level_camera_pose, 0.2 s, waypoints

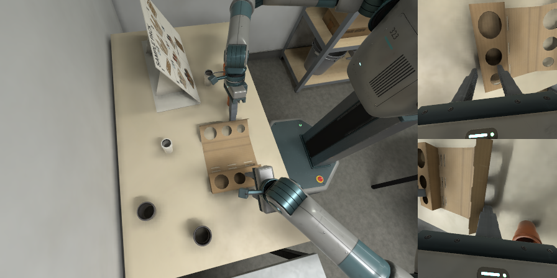R 143 747 408, 8 91 -41, -18 42 89, 0. L 195 740 148, -7 95 31, -19 -32 93, 52. Camera 779, 6 92 39, 100 -6 0
R536687352508591459482542589000 L549685287493595531481468593052

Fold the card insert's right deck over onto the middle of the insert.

R537677344508591460482541589031 L549686287494595532481467593052
